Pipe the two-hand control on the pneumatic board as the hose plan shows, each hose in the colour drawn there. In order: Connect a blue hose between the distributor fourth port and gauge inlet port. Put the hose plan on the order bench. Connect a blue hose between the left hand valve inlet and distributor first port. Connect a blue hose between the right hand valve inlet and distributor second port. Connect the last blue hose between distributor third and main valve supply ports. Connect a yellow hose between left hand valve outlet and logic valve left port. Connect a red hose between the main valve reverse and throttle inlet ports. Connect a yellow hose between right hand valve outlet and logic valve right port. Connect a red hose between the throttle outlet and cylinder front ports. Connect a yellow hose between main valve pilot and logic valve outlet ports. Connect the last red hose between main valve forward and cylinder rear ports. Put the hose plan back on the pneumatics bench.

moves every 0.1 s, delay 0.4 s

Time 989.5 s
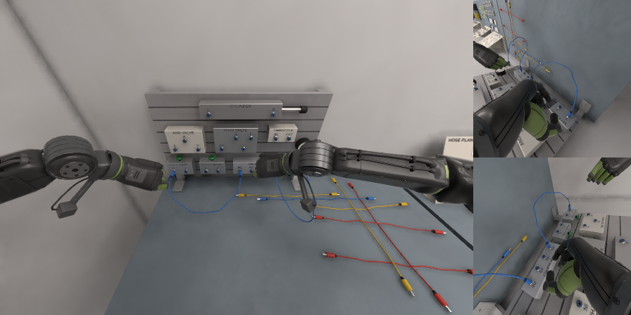C538 R535593350523570567403517516013t517527606i517567608m506543574r490540566l479539560e616549287 L438589339475565572410457507013t517473607i517433608m506457574r490459566l479461560e374546256 E500537

R548502501502515503500
R548502501502515502500
R548503501502514502500
R548502501502515503500
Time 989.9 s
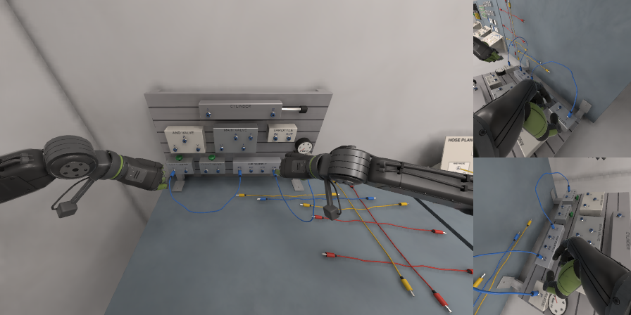C538 R554592349533570564407513534013t517527606i517567608m506543574r490540566l479539560e626550273 L438588339475565572410457507013t517473607i517433608m506457574r490459566l479461560e374546256 E500537

R548502501502515503500
R547502501501514502500
R547502502501514502500
R548502501502515503500
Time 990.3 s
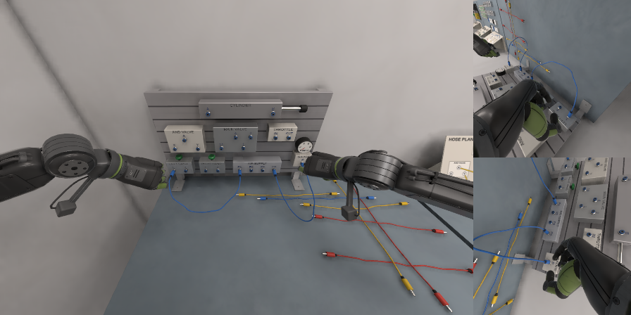C538 R573593350542570558415509552013t517527606i517567608m506543574r490540566l479539560e633553261 L438588339475565572410457507013t517473607i517433608m506457574r490459566l479461560e374546256 E500537

R547504502502515502500
R545508504502514502500
R542517508501514501500e500500501
R540524512500514500500
